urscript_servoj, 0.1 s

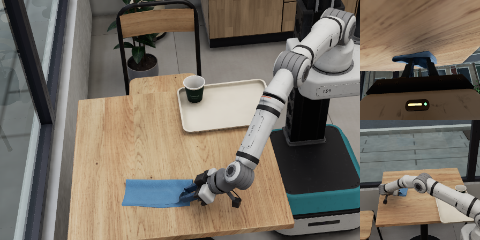R joints 38 75 49 -59 60 -70, 562 -598 26, -32 -69 -65, 91 -43 0, 32. Torso joints 441. Camera 1754 -642 1421, -74 2 -67, 8 99 -6
servoj([0.6581, 1.3004, 0.8502, -1.0287, 1.0551, -1.2166])
rq_move(181)
set_torso([0.441])

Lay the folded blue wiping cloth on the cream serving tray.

sync()
